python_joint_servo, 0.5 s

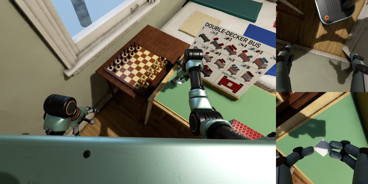R joints 25 2 74 2 -98 63, 551 -253 81, 0 0 -100, 44 -90 1, 31, tips 0 -26 129, 12 23 131, -12 23 131. L joints -26 12 141 11 -115 -11, 258 258 152, 0 0 -100, -93 36 0, 126, tips 0 75 145, 12 -74 147, -12 -74 147. Torso joints 790. Base. Camera 117 2 771, 46 1 -89, 2 -100 0
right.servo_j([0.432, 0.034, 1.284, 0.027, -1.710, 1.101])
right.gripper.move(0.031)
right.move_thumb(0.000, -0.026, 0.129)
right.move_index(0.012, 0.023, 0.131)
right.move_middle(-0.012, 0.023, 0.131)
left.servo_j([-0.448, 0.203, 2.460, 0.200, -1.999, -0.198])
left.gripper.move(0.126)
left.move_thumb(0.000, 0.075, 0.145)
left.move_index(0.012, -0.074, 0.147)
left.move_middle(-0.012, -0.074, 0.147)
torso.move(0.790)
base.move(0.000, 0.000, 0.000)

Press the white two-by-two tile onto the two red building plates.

right.servo_j([0.258, 0.230, 1.659, 0.232, -1.908, 1.139])
right.gripper.move(0.016)
right.move_thumb(0.000, -0.021, 0.128)
right.move_index(0.012, 0.020, 0.130)
right.move_middle(-0.012, 0.020, 0.130)
